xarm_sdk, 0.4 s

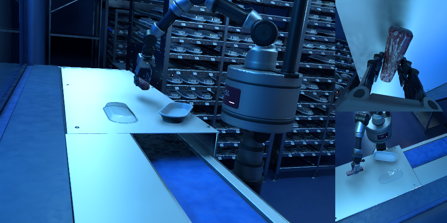R 467 -450 998, 1 -36 -93, 100 1 0, 48. Camera 935 1324 1285, -33 -91 -24, -94 31 10
arm.set_servo_cartesian([467.0, -450.4, 997.6, 179.8, 21.3, 90.5])
arm.set_gripper_position(343)

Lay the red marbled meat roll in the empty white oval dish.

arm.set_servo_cartesian([447.6, -349.6, 1000.5, 180.0, 20.9, 81.9])
arm.set_gripper_position(330)
